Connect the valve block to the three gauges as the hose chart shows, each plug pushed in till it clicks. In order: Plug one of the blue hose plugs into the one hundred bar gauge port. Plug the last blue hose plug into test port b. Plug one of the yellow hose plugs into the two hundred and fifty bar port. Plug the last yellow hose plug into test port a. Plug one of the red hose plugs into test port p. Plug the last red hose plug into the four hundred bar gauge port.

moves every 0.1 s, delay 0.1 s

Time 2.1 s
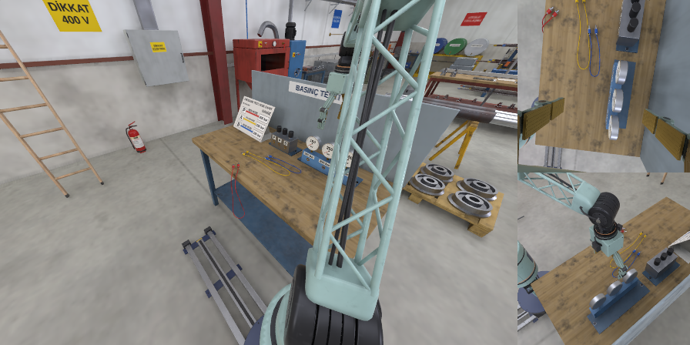C539 R593593468500600500577500564176e558471362

hold
B505500500
B517500500
B532500500
B542501501
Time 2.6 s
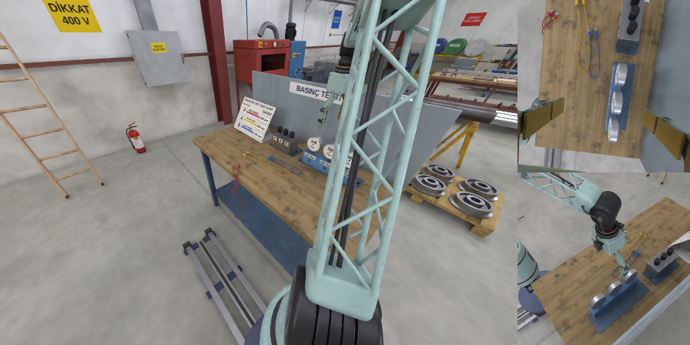C539 R593593468500600500577500564176e559471360

B542501501
B532500500
B516500500
hold
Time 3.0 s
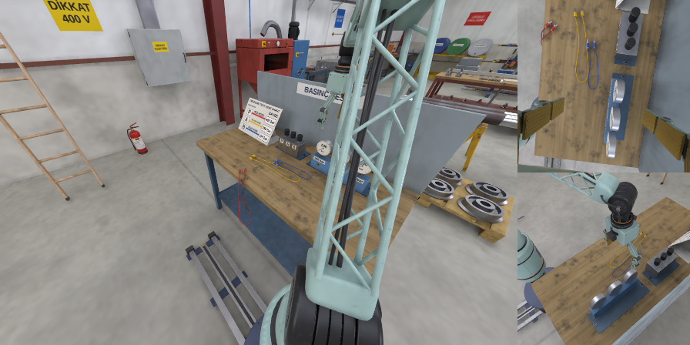C539 R593594468500600499577500564176e558471361

hold
hold
hold
hold
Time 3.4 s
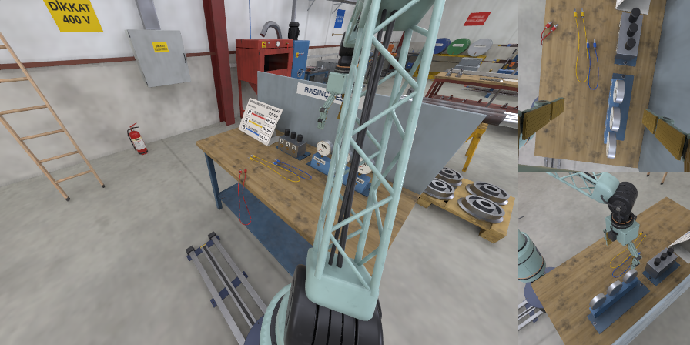C539 R593594468500600500577500564176e558471362

R490511505500499500460
R479522511501498501460
R469532518501497501460
R467535520502496501460
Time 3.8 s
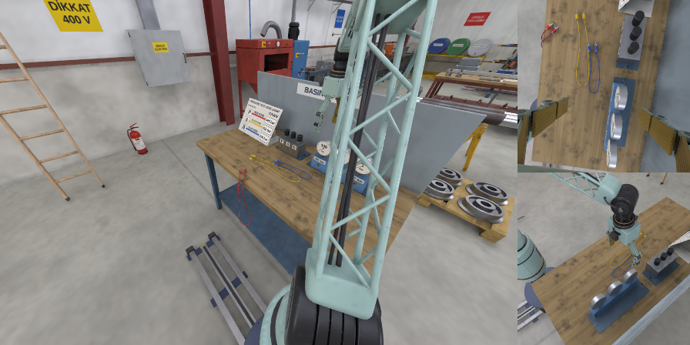C539 R587600471499600500576501565156e557473364

R464535523502496502460
R463535523502496502460
R463535523503496502460
R462537522503496502460
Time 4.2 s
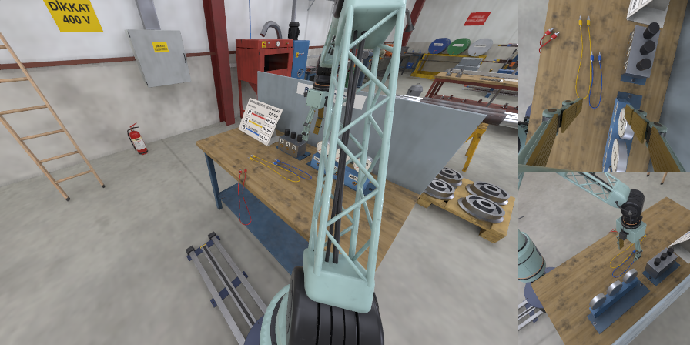C539 R571615481498600501572501570098e551479374

R463538521503497502460
R462539521503497503460
R462539520504496503467
R463539521504496503500
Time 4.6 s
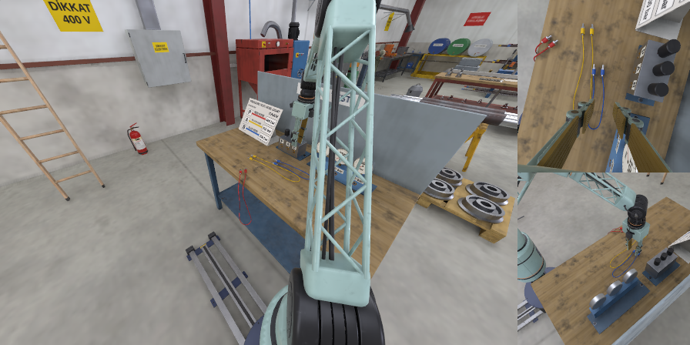C539 R555632490495600503568501573041e546488385

R464538521503496502500
R466537521503496502500
R470534519503497502500
R475529516503497502500
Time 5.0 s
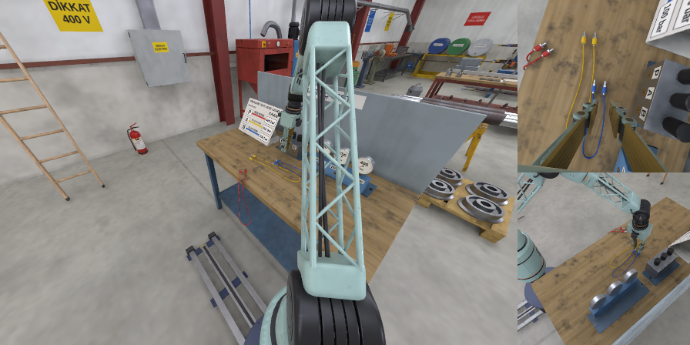C539 R540648499493600504564501577029e539498395

R483520512503498502500
R490511507
R495504504
R497502503502499501500
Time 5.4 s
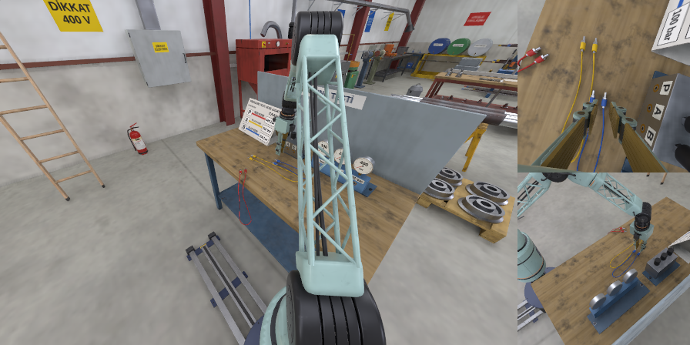C539 R534656503491599506562501579029e536504401

hold
hold
R501500500
hold
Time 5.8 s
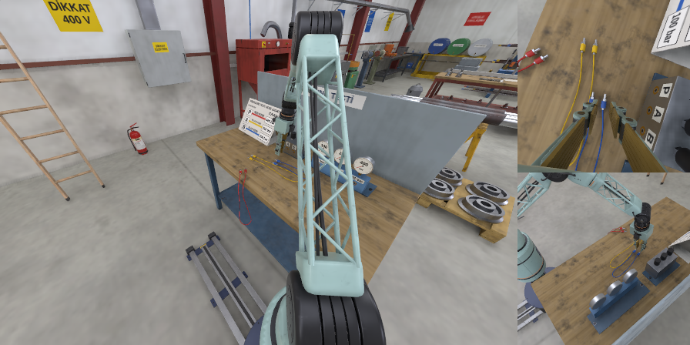C539 R533656504491599507561500579029e536504401

hold
hold
R502512500
R504525500
R505536500
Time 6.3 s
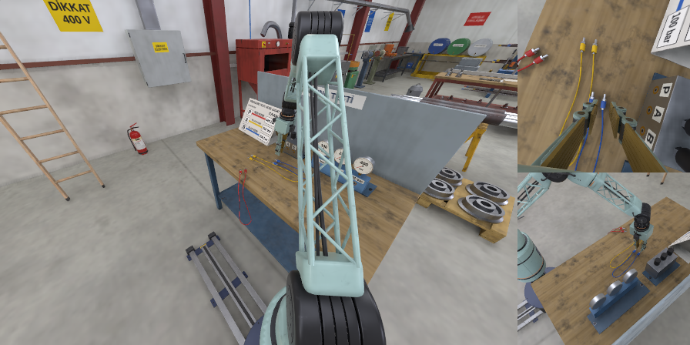C539 R534657504491599507561500579029e536505401

R506535499500501500500
R504529499
R501520499
R500510499
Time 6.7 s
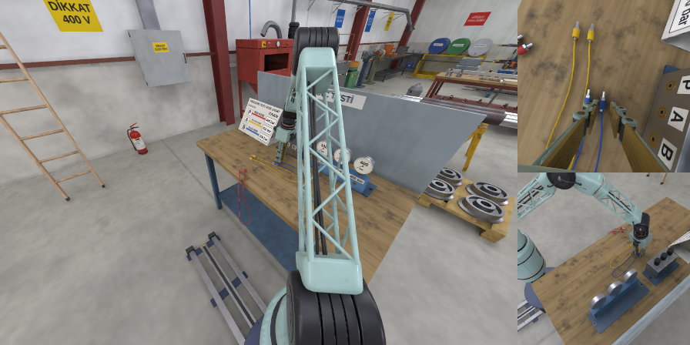C539 R536672503490599507562501579029e537512406

R500503500
hold
R500501500500500500490
R500501500500500500490
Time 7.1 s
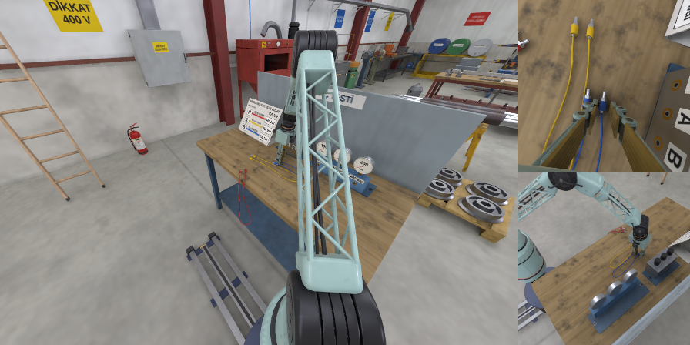C539 R536674503491599507562500579029e538513407

R500501500500500500490
R500501500500500500479
hold
hold
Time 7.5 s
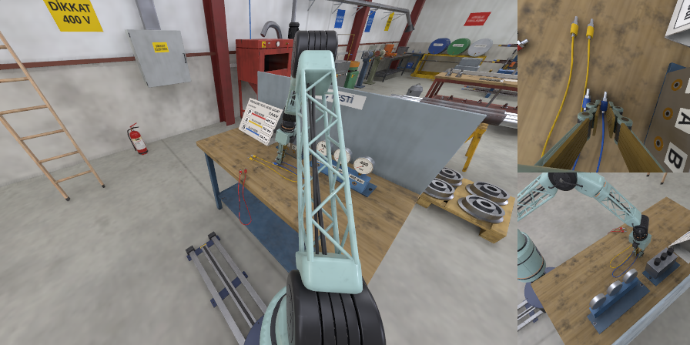C539 R536674503491599507562500579016e538514407

R500498500
R500489500
R500479500
R499475499
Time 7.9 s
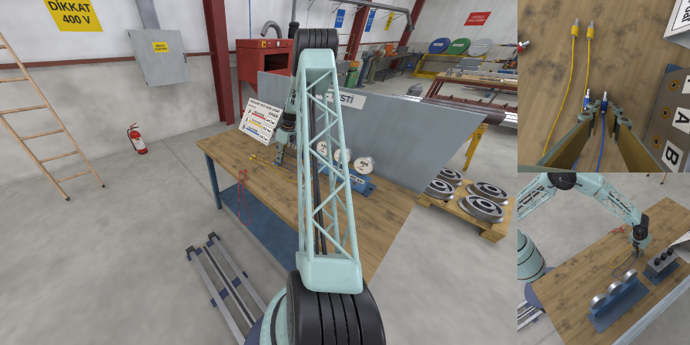C539 R536671503491599507562500579015e537513406

R498480500
R499489501
hold
hold
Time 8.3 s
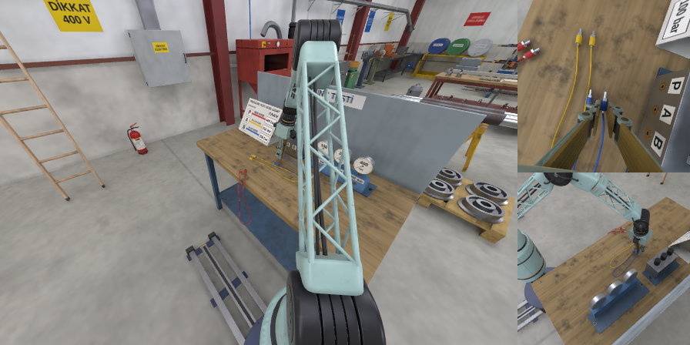C539 R535664503491599507562500579015e537508404

hold
hold
R504498496500504500500
R508495492500510500500
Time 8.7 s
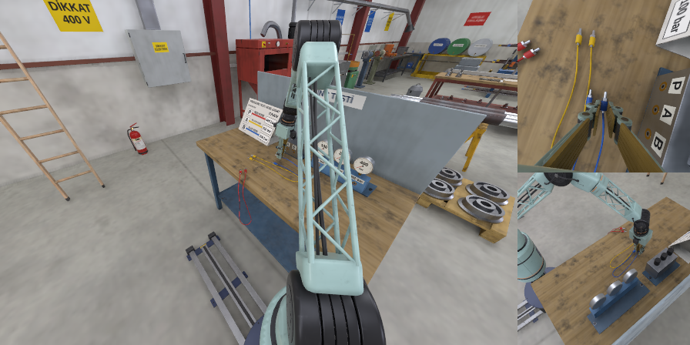C539 R535664503491599507562500578015e537508404

R513493488500515500500
R517492485500517500500
R518492484500518500500
R517491484499518500500
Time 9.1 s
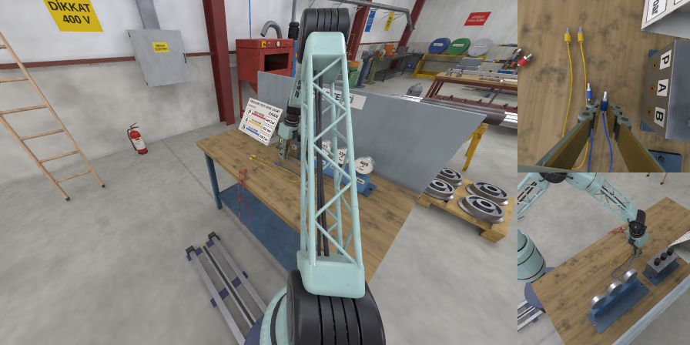C539 R541662498492599510578500562015e539503399

R515493485499519500500
R515494485499519499500
R515495485499519499500
R516496485499519499500
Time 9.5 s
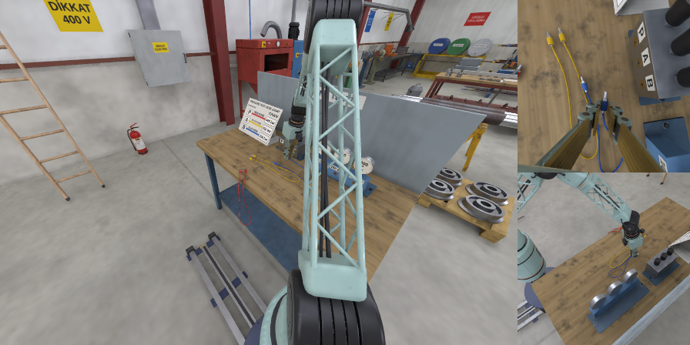C539 R548659491495599512593500538015e542497394

R516498485499518500500
R516499485499518500500
R517498485499519499500
R517500485499519499500
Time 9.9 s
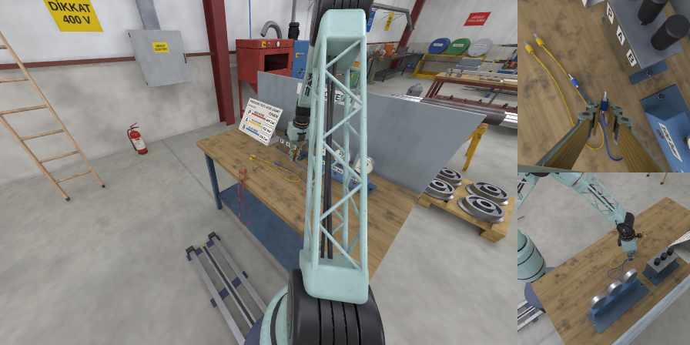C539 R555658485498599513599501510015e544492390

R517501485499519499500
R517502485499518500500
R517500484499518500500
R517501484499519499500
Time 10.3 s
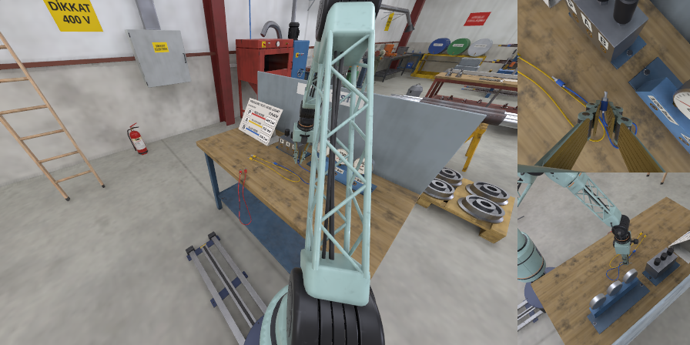C539 R562658478501599512598501482015e547490387

R516500484499519499500
R516501484499519499500
R517501484499519499500
R517501485499518499500
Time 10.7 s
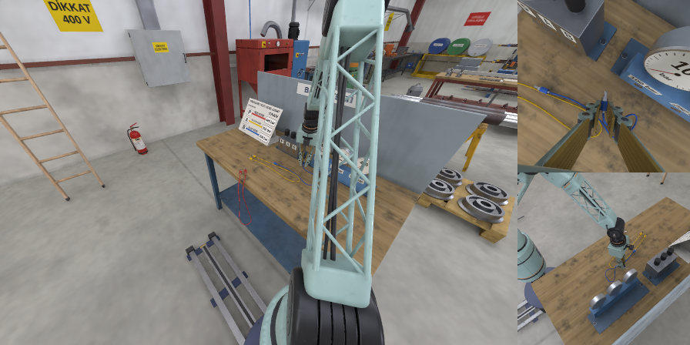C539 R569658471505599511589501455015e550487384

R517501485499518500500
R518501487500518500500
R517506494500516499500
R516510502499513499500
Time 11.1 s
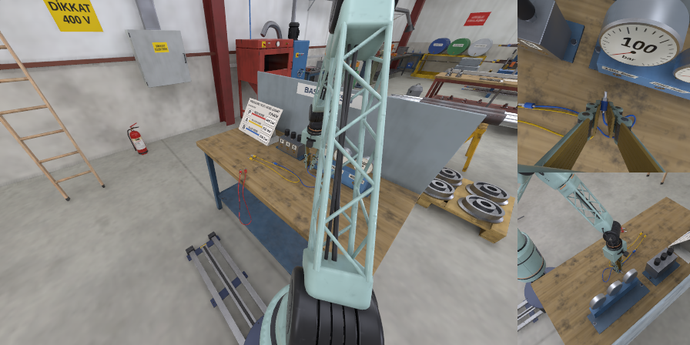C539 R577659465507599510574501433015e553486381

R513511507499509499500
R509508507500506499500
R504504504
R502502502501501499500
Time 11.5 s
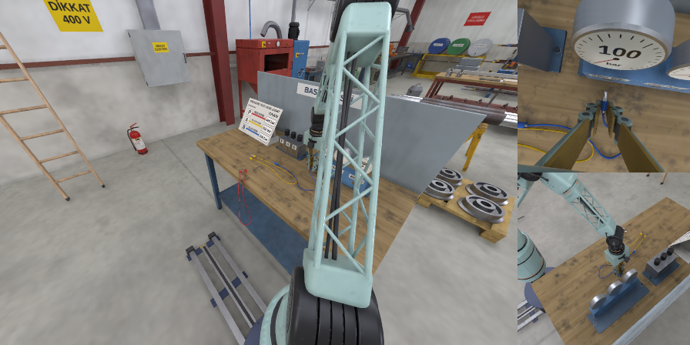C539 R582663468509599507565500424015e556490385

hold
hold
hold
R505500503
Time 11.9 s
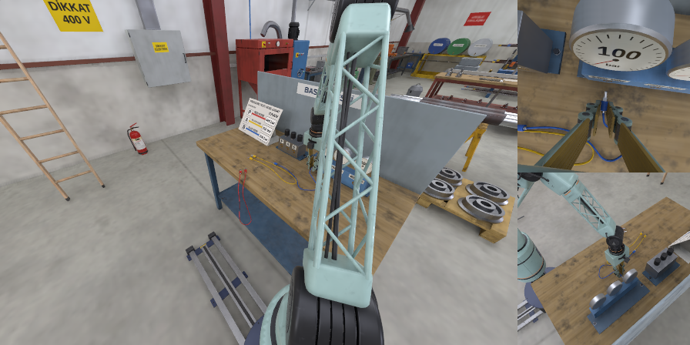C539 R582663468510599508564500424015e556490385

R509501506500500501500
R510501507
R509500507
R509500506
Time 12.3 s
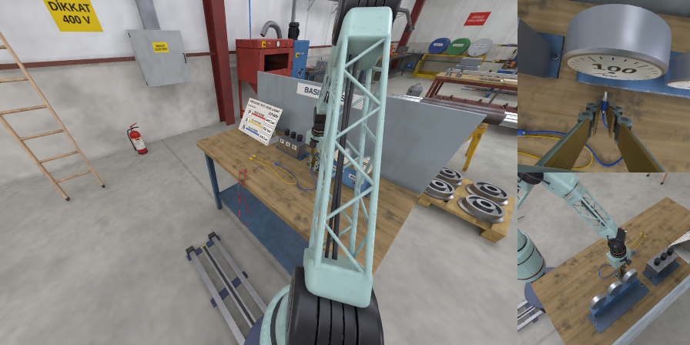C539 R585664470508599508565501424015e558492386

R509500506
R508500507
R508499507
R510499507
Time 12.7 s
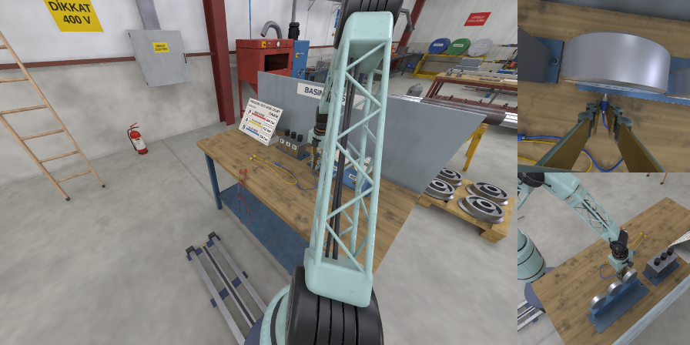C539 R589664473508599508565501424015e560494388

R509499506501501499500
R508500505
R508500506
hold
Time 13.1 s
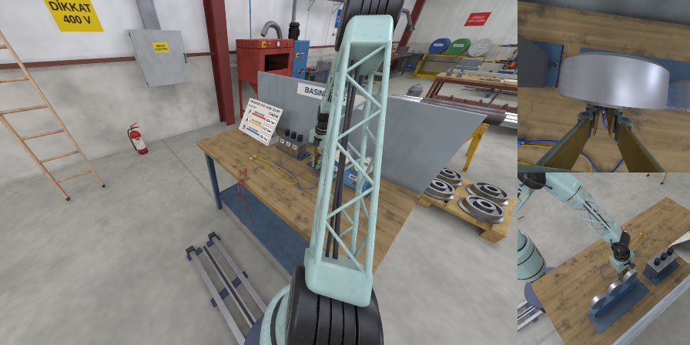C539 R591664475508599508565501424015e562495389

R505500503
R503499501
R501499500
R500499499
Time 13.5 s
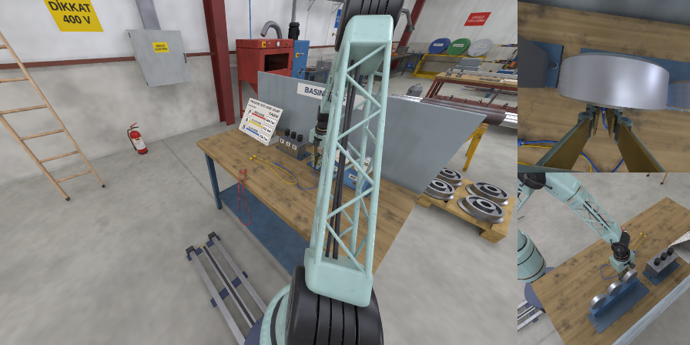C539 R590664475508599508565501424015e561495388

R500499498
R500499498
hold
hold
R500499498499500500514
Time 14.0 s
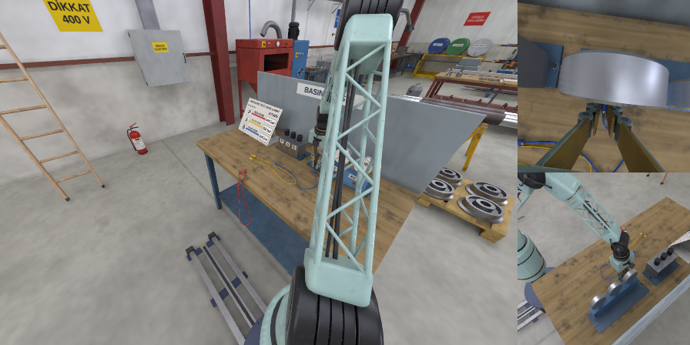C539 R590664475509599509564501424015e561495388

hold
hold
hold
hold
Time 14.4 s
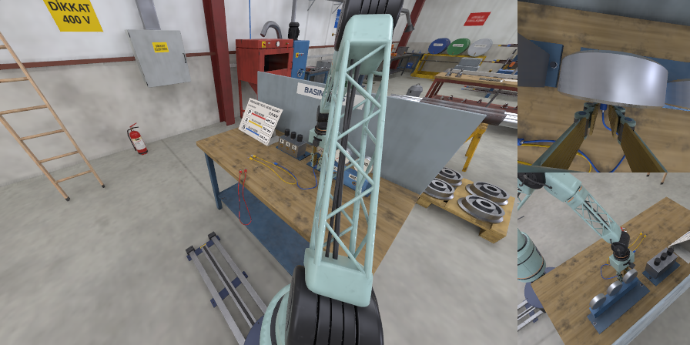C539 R590663474508599508565501424030e561495388

hold
hold
hold
R495487497
R489474495500498500500
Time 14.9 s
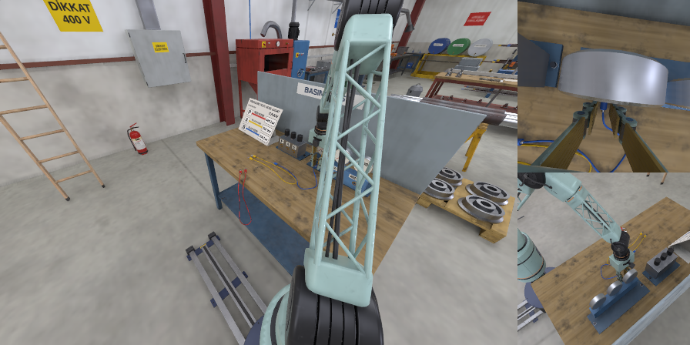C539 R590663474508599508564500424030e561495388

R483473498500491500500
R480485504500484500500
R477495508499482500500
R476497508499482500500
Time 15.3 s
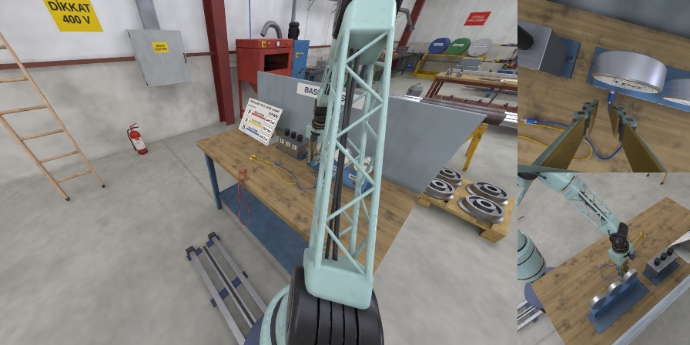C539 R582654474508599510576500435030e556488383

R477500510500481500500
R478500510500481501500
R478499508500481501500
R480500507500482501500
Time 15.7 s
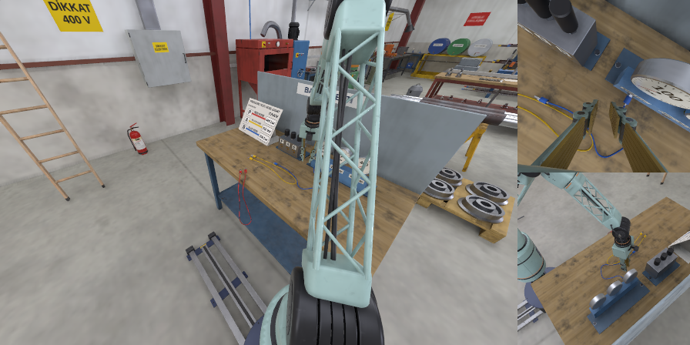C539 R573654478505599510591500459030e552489385

R480500507501482501500
R480499508501481501500
R479499508500481501500
R478498508500482501500
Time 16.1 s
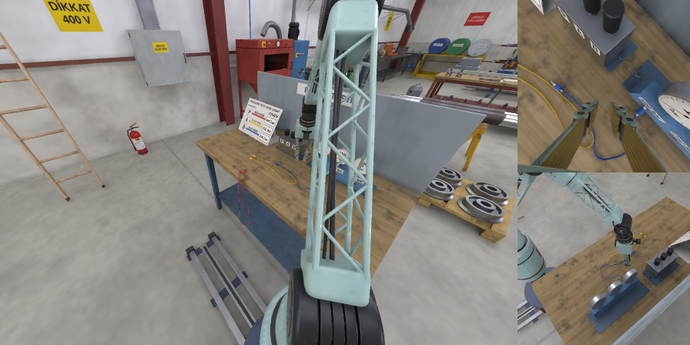C539 R564653481502599512599500486030e548489386

R478499509500482501500
R478498509500481501500
R478499509500481501500
R478499508501482501500
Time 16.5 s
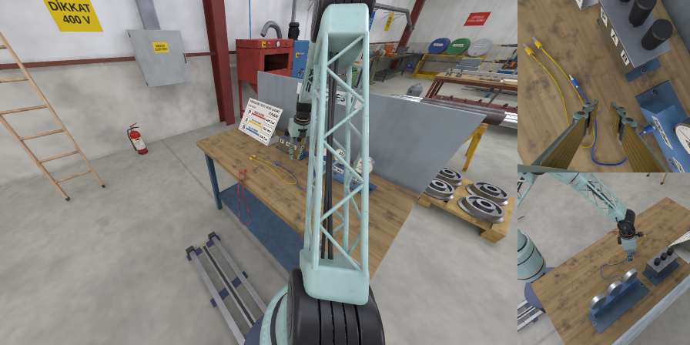C539 R554653485498599511599500514030e544490387

R478499507501482501500
R478499507500482501500
R479499508500481501500
R479501509500481501500
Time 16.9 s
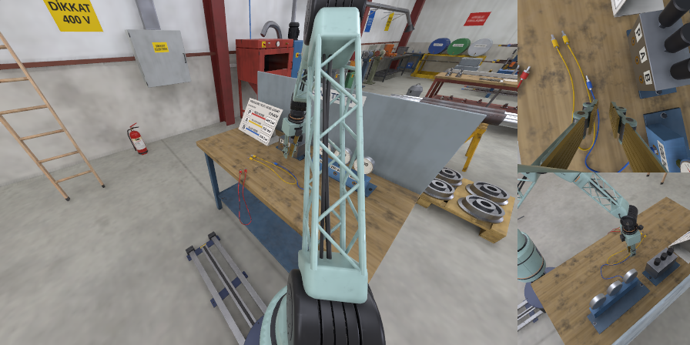C539 R545652488495599510592500540030e541492389

R476504510500482501500
R474508511500482500500
R475509511501484500500
R478509509501487501500
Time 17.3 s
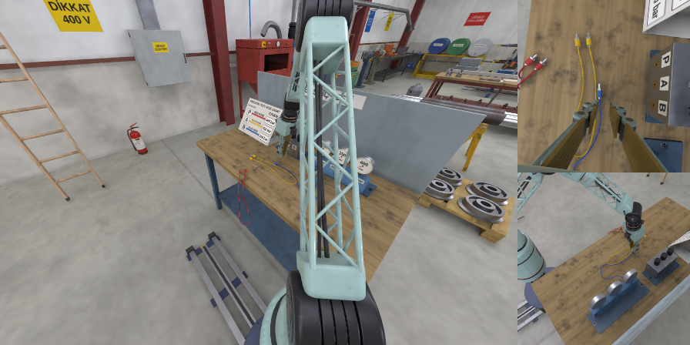C539 R535654493493599508577500564030e536496393

R484507507501491501500
R490505504501495501500
R494504502501497501500
R497502501
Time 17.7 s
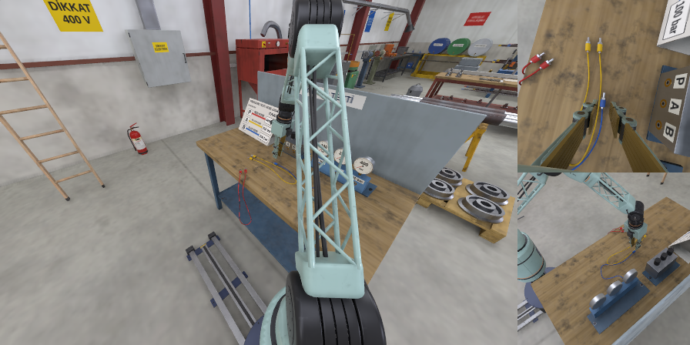C539 R529657495492599508569500573030e533499397

hold
hold
R500500500
hold
R500502500500500500495
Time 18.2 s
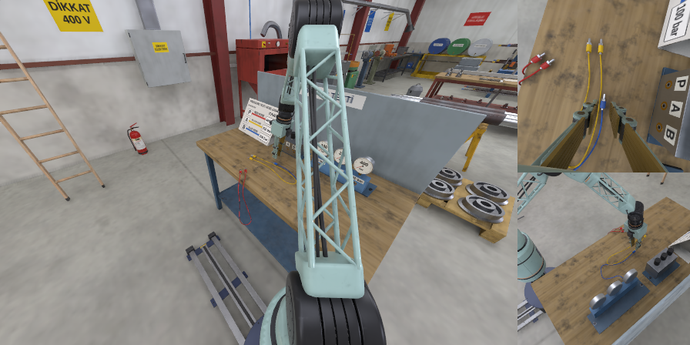C539 R528658496491599508568500573030e533499397

R501511499
R503522498
R505529498
R506530498500501500500
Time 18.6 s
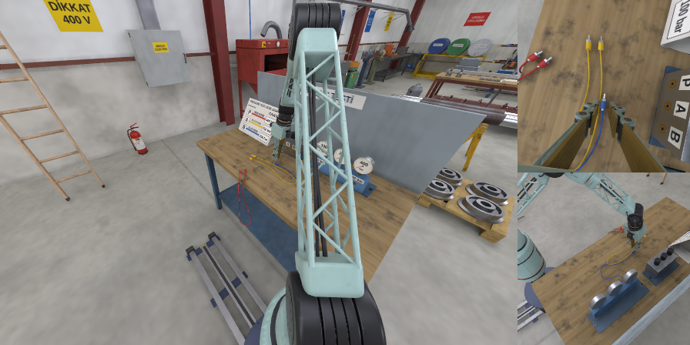C539 R529662495491599508568500573025e533502399

R504525499
R501518500
R500508500
hold
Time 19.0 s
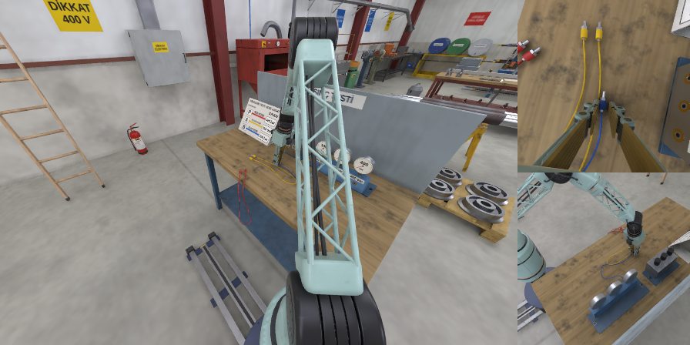C539 R530673495491599507569501573025e534507403

R500503500500500500476
hold
hold
hold
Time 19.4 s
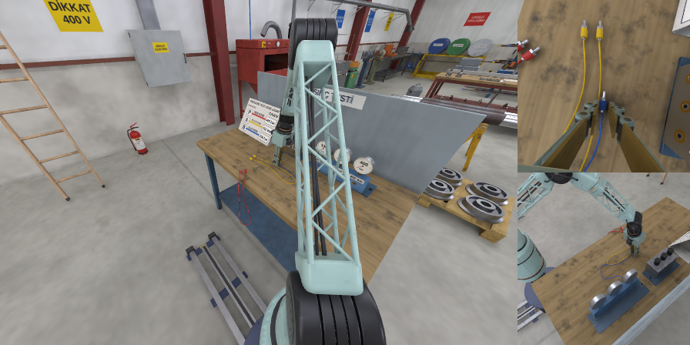C539 R530673495491599507569501573018e534507403

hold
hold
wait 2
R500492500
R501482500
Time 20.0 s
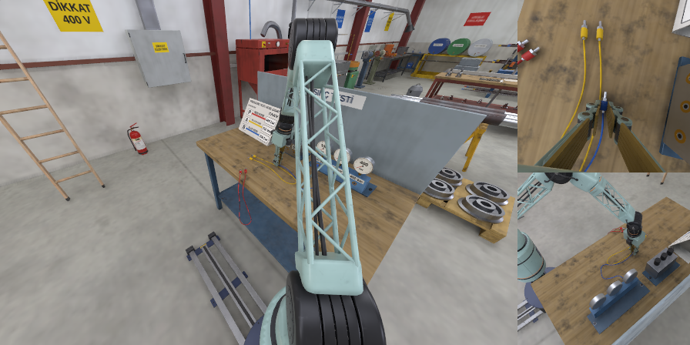C539 R530673495491599507569501573016e534507403

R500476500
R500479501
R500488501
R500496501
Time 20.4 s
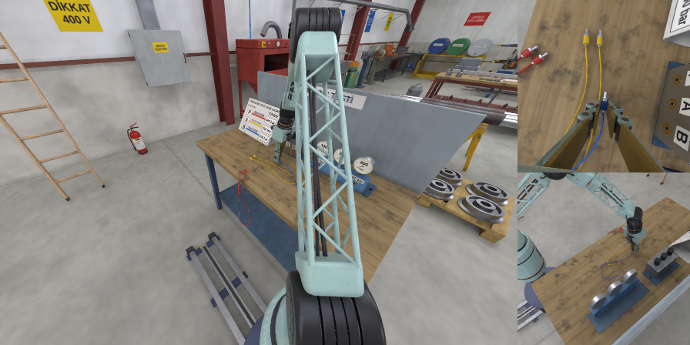C539 R530664495491599508569500573017e534503399

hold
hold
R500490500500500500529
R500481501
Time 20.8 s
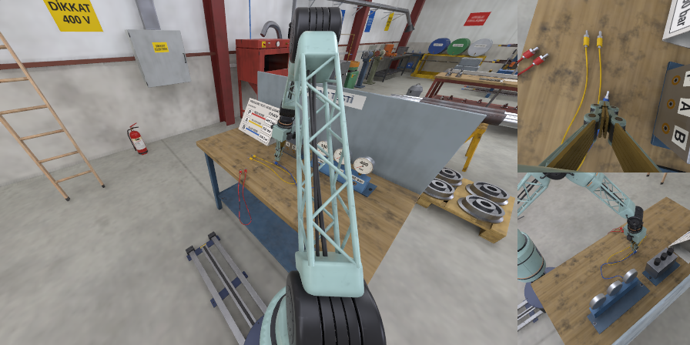C539 R530664495491599507569501573000e534503399

R497481501
R495491502
R495499502500500500500
R497500501
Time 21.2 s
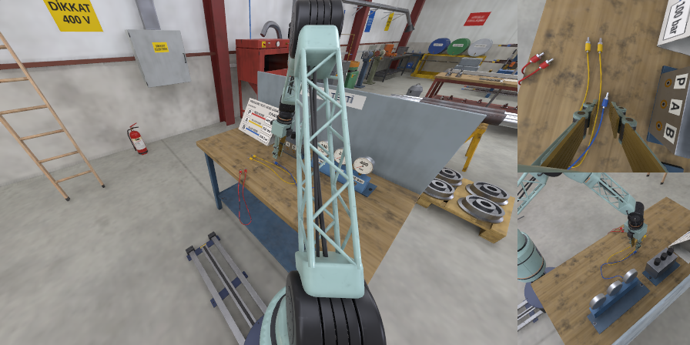C539 R529658496491599508569500573029e533499397

R498500501
hold
hold
hold
R502510500500504500497
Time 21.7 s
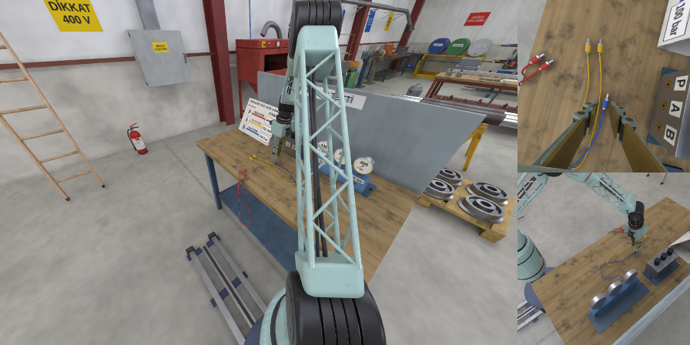C539 R528658496491599508569500573029e533500397

R503521500500508500500
R504529502500510500500
R505529504501509500500
R504526503501506500500
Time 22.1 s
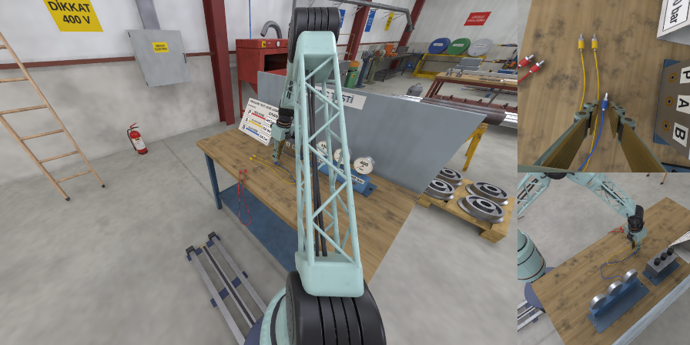C539 R529665496492599508575501566026e533503400

R502521501
R500510499
hold
R500504500500500499474
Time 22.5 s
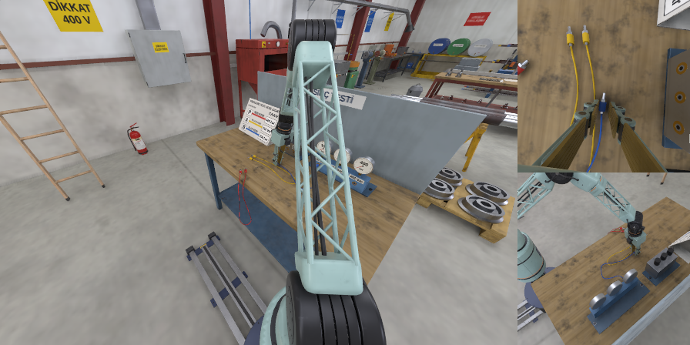C539 R530673497492599509579501561026e534508404

R500503500
hold
hold
R500502500501500500500
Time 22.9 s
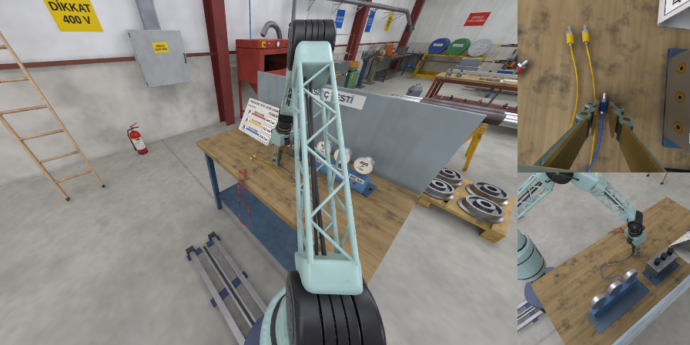C539 R530673497493599509579500561016e533508404

hold
hold
hold
R500492500
